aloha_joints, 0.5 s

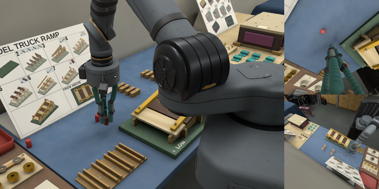R joints -30 69 50 104 -7 30 -26, 491 -156 37, 1 0 -100, -35 -93 0, 14. Torso joints 827. Base. Camera 123 535 572, 29 -82 -50, -94 -33 0
[-0.529, 1.203, 0.866, 1.819, -0.131, 0.521, -0.445, 0.11, 0.827, 0.000, 0.000, 0.000]

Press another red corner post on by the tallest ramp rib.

[-0.524, 1.265, 0.724, 1.856, -0.185, 0.638, -0.524, 0.00, 0.828, 0.000, 0.000, 0.000]
